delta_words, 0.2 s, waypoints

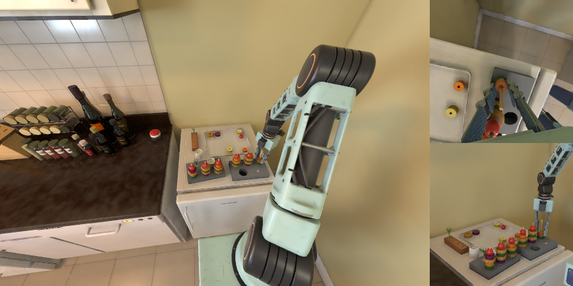R 261 647 512, 0 100 0, 59 0 -80, 29. Base. Camera 718, 0 72 70, 100 0 0

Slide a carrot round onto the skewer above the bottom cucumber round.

R right 0 tipaway 0 open 9 B500500500
